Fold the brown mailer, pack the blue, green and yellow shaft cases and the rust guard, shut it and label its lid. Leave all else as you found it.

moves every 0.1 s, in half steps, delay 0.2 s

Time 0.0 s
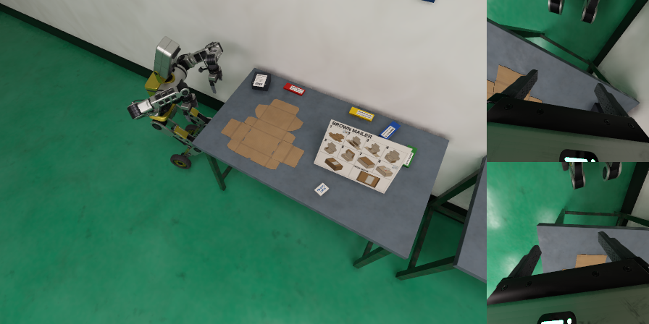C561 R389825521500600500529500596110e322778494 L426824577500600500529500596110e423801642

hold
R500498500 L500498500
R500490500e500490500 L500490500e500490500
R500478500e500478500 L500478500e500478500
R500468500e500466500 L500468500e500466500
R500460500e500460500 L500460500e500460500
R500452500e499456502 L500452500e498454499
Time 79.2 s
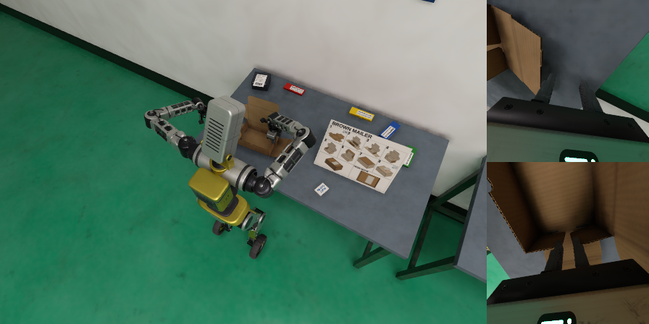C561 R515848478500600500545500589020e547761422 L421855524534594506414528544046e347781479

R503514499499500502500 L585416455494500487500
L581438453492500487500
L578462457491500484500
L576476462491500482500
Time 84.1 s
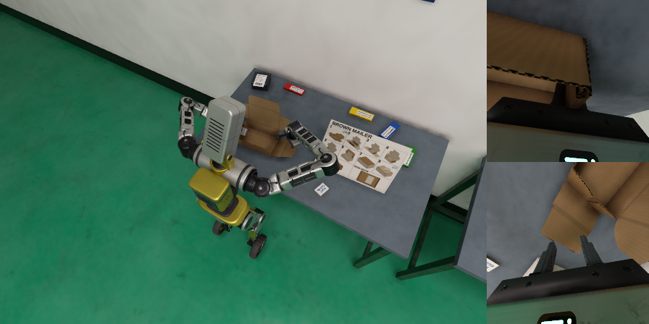C561 R538830459497597522456479587046e566756385 L465863504518592536411500545009e391785503

R546532484510452495500
R545534486510450495500
R545536486512452496500e506526464
R551542481509464497500
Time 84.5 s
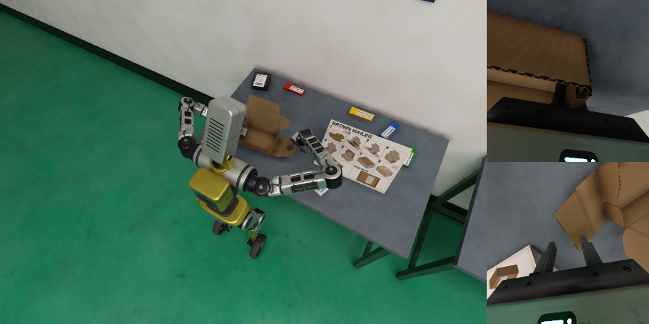C561 R548836455491596528428474564046e569764373 L465863504518592536411500545009e391785503

R556544479505478497500
R539532486
hold
hold
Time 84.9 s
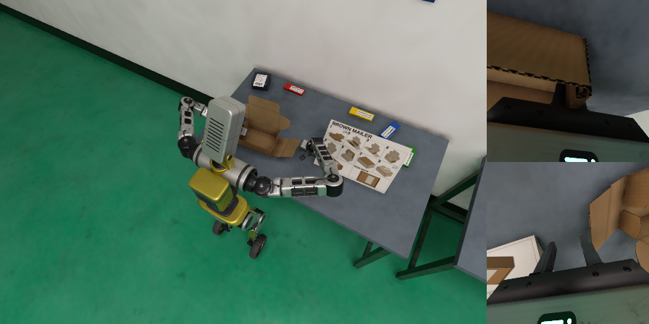C561 R559845451486594531415472544046e570770366 L465863504518592536411500545009e391785503

hold
R500500500
R500500500500498500500
hold
hold
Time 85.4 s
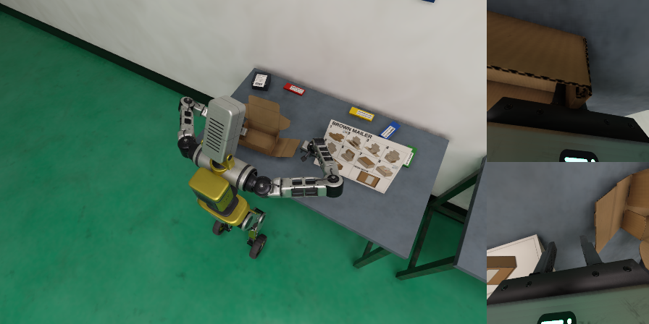C561 R560845451486594531414473544046e570770366 L465863504518592536411500545009e391785503

hold
hold
hold
R498500499
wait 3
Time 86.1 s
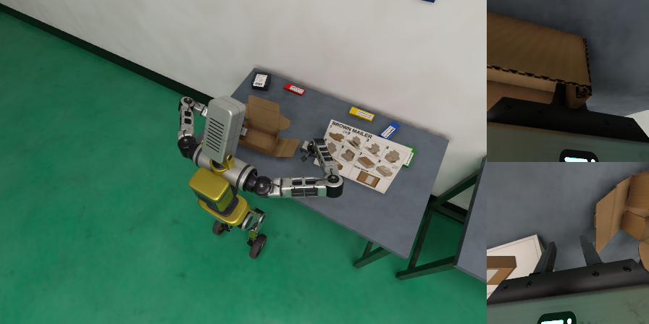C561 R559845450485594531414472543046e570771365 L465863504518592536411500545009e391785503

R494528498
R486554497
R468550506e502522518
R454522518e501516528
R437472530501500503500e499492527
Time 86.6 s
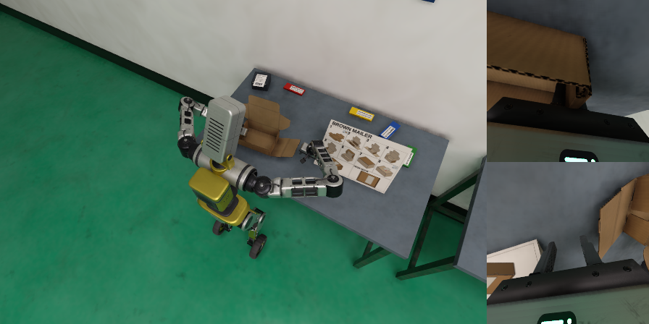C561 R558851450485594531414472543046e571772367 L465863504518592536411500545009e391785503

R426428538504500508500e497474527
R418424542506500513500e496476530
R420442543508500515500e495480532 L500506500
R425462542507498517500 Le502498501
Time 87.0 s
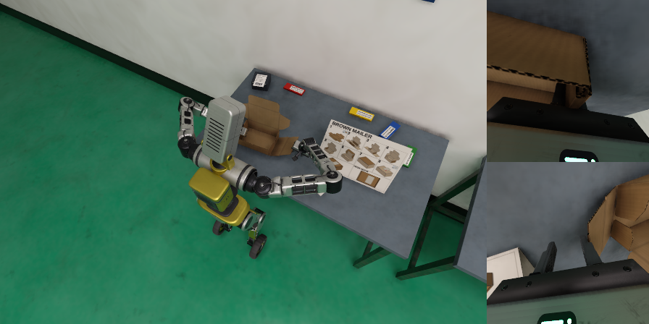C561 R546847456483593532415470543046e571772372 L465863505518592536411500545009e391785503

R428476543507500517500
R432490547506500513500
R433504547505500510500
R440512547
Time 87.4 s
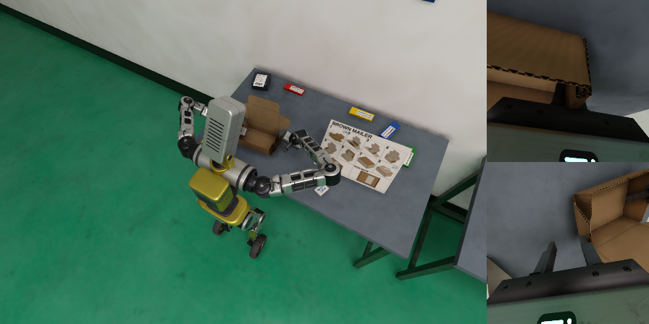C561 R529836465472589537419458541046e570768380 L465863505518592536411500545009e391784503

R446520541
R459526533
R474532527
R485532518
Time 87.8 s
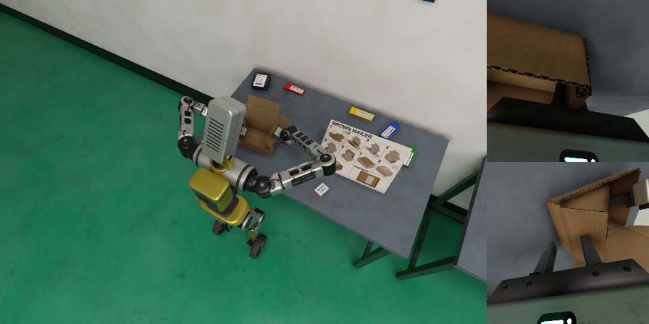C561 R516839474468587539421454540046e567769393 L465863505518592536411500545009e391784503

R492530510
R494522506
R494518506499500496500
R496524507496502482500
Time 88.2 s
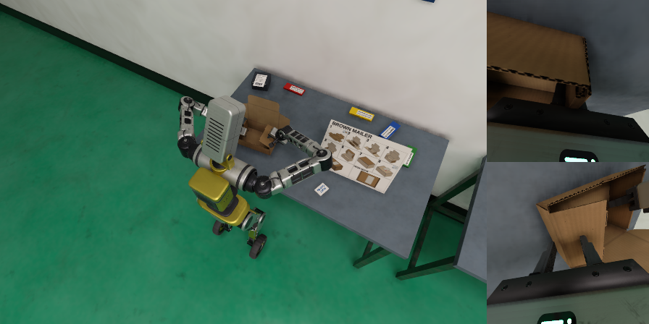C561 R512845478468586539421453540046e565772399 L465863505518592536410500544009e391784503

R497534508493504466500e466470558
R501538509494506456500e456468568
R504538508494504454500
R504538508492504455500
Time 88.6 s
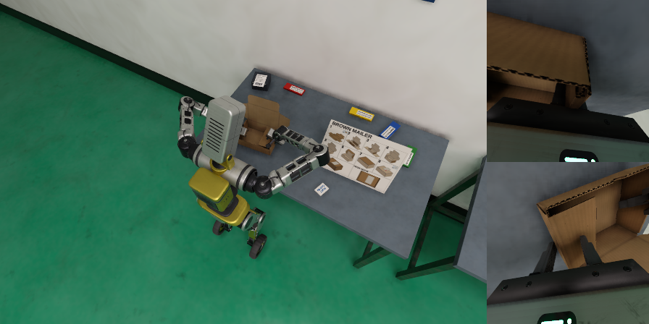C561 R510849479480591537416464542046e561770406 L465863505518592536410500544009e391784503

R506536506493502458500
R507530504502502469500
R509524503508500484486
R516518497506500494500
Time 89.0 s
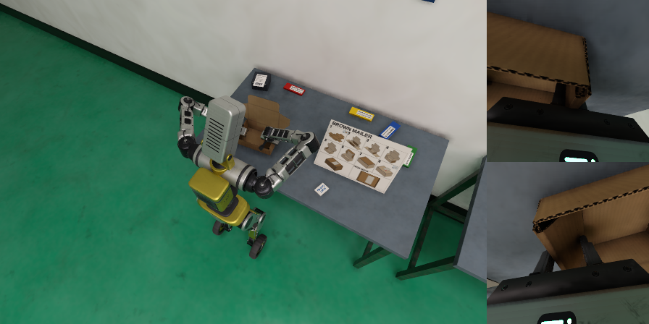C561 R511857481511594533411495545046e550768421 L465863505518592536410500545009e391784503

R515512494503500499490
R515508492500500500483
R513508494498500499490
R509508497498500499490
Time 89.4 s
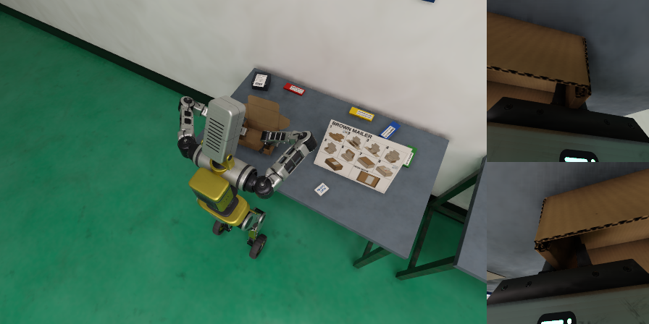C561 R514861480518591537411500545025e549769422 L465863505518592536411500545009e391784503

R508508496497500497491
R502508501498500499495
R502508501498500499495
R502508501498500499495
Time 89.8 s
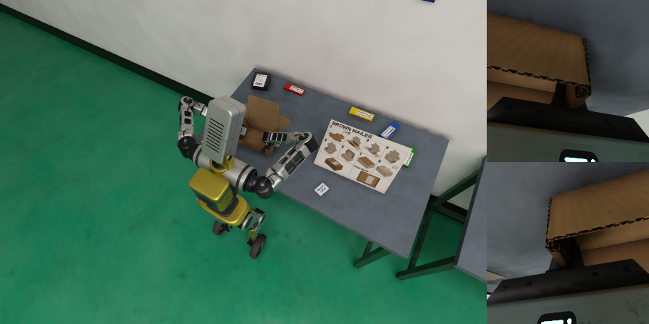C561 R515861480518591537410500544009e550769421 L465863505518592536411500545009e391784503

hold
hold
R502508501499500502507
R502510501
R500514500
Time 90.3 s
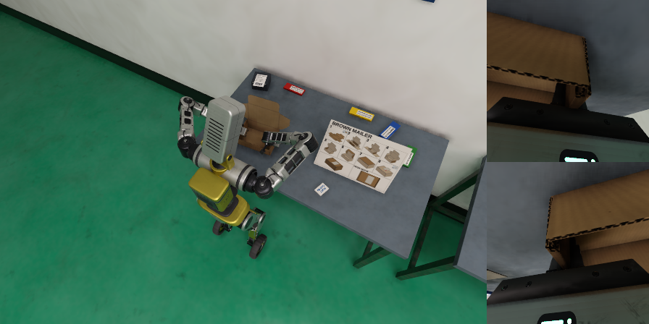C561 R515861480519591537410500544009e550769421 L465863505518592536411500545009e391784503

R500522500
R500530500
R500530500
R501530498
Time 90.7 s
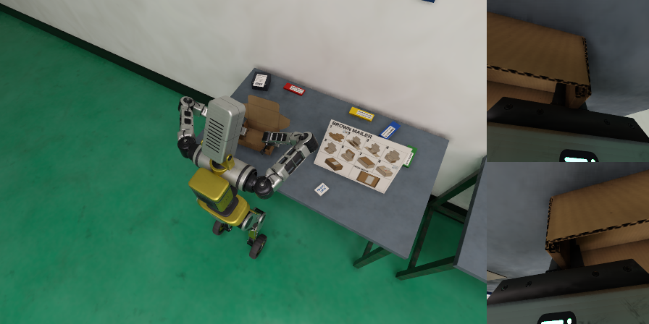C561 R515861480519591537410500544009e550770421 L465863505518592536411500545009e391784503

hold
R500524500
R502514501 L504504501
R502502501500500500525 L506500502502500501525
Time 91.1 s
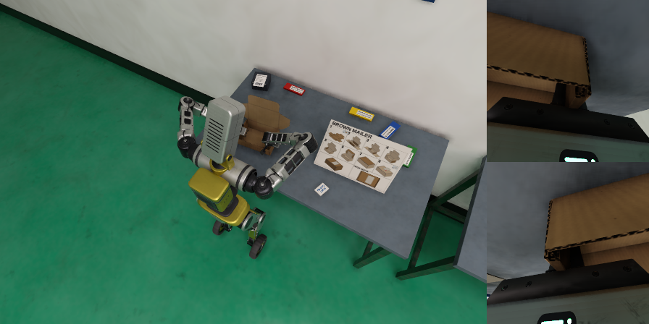C561 R515863480518592536410500544009e550771421 L465863505518592536411500545009e391784503

R499492502493502502500 L506492500495500503500
R499480504487502506500 L506482500487500506500
R499470504482500509500 L504472501482500509500
R499468502480500510500e496474499 L502468501480500510500
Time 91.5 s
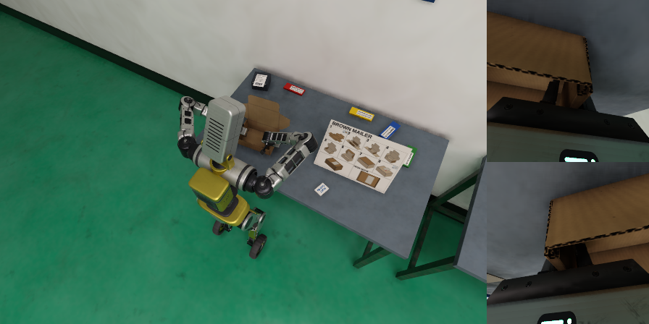C561 R515862479518593533411501545034e549770421 L465862504517592534411500545034e392784503

R499480502487498508500 L502480501485500508500
hold
L501500498
R498500499
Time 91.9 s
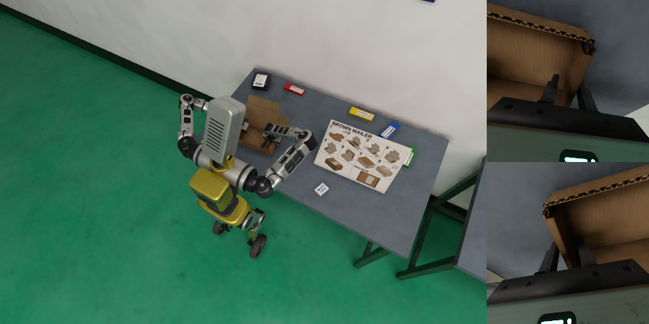C561 R515857480512597522411501545034e549766421 L466857505511597522411500545034e393780503

hold
hold
hold
hold
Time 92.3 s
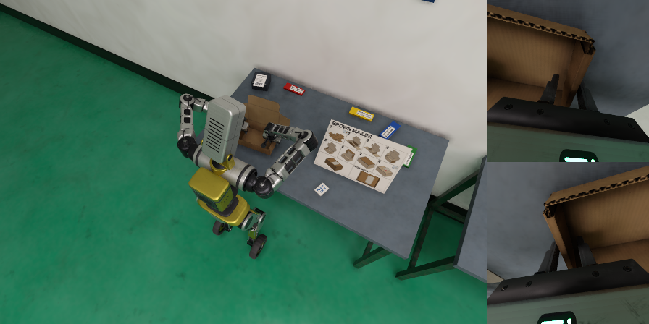C561 R515857480511597522410500544034e549766421 L466857505510597522411500545034e393780503

hold
L498500499
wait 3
R499474497 L497474497
R497446495 L496446494
R496432492 L496432492
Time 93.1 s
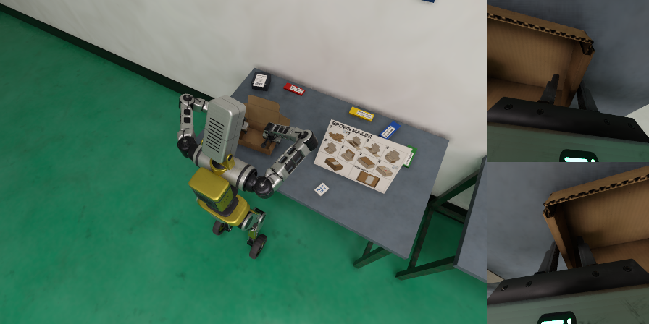C561 R515857480511597522410500544034e549766421 L466857504510597522411500545034e393780503

R496436492 L493432496499496497500
R500442494 L477412511496480494500
R506446489 L459396526493462489500e437460481
R511432474 L454410542489448482500e428474476
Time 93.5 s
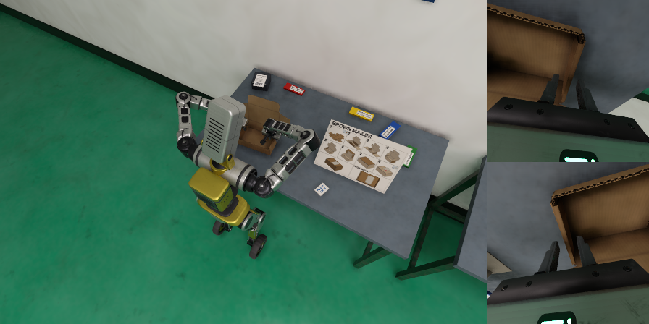C561 R514844479511597522410500544034e550759417 L465844503511597522410501544034e389774503

R518418458497498501540 L456438550485438476500e433488473
R525406445497498501540 L456458555483434475500e439500473
R528398436497498501536e525454413 L454468556484432478500
R529396432497496501500e522458410 L447476558484432478500
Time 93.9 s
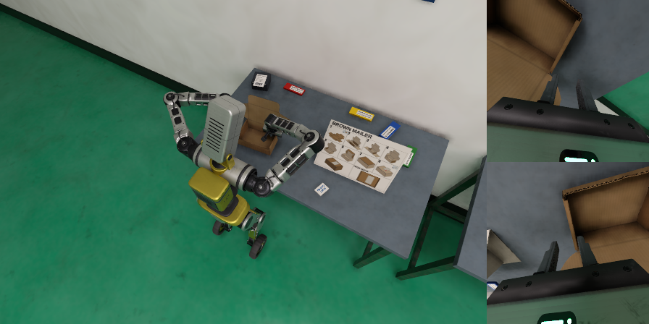C561 R517829473511597522410500544052e554751409 L456825511516597519402515509034e375768498

R531398434496496501500e519468412 L440480560486434478500
R527404437496496501500e512478420 L435486561486434478500
R525412443496496501500 L429490561486432478466
R522426453498496499500 L419494559486432478500
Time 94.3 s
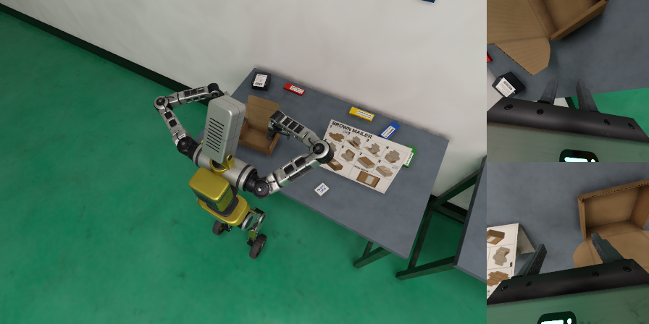C561 R523807459509597521409500542088e559743390 L444819524524596517414529458034e363770492

R519440462498498499500 L411498557487432481500
R514454471 L406500555487432483500
R511468480497500501500 L399502550487430483500
R506484489 L390502545489430484500
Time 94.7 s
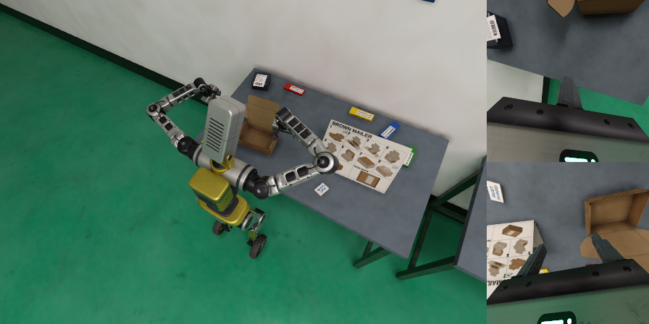C561 R527791449509598520408500539088e560741376 L427818537529593521451533419000e352774484

L382498543491430484500
L376498536492430485500
L370500530494430487500
L364498522494430487500
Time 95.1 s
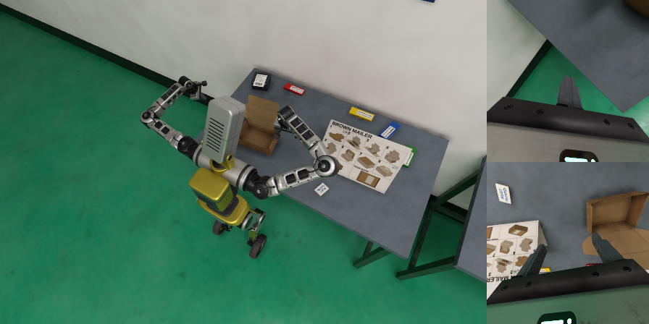C561 R529786446508598519408500539088e560741373 L404817547528592528503528404000e344778475

L360496514496430488500
L355490506498430489500e477520454
Re496494499 L353484497499430489500e481522458
L356476489501432490500e482518458
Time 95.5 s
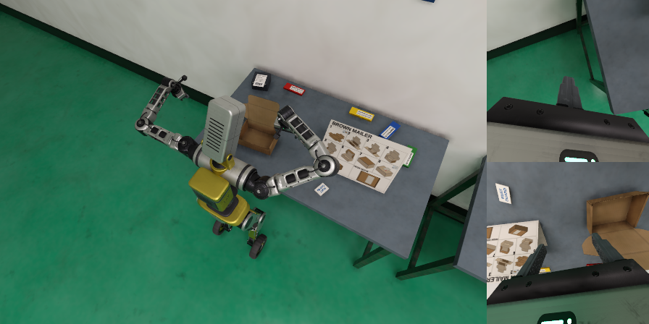C561 R529786446508598519408500539088e560741374 L375817552521591537554521418000e337780465

L356470481503434492500e486514461
R500500500 L359466474504436493500
L361462468508436494500
L363456460509438497500
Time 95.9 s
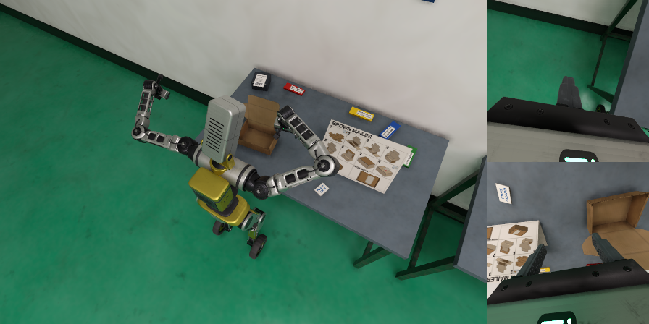C561 R529786446508598519408500539088e560740373 L343812550507589544588515456000e334784457

L368450453509440497500e494506475
L375442452513442498500e495504484
L379434447515442499500e497502484
L386426438516444501500e496496486
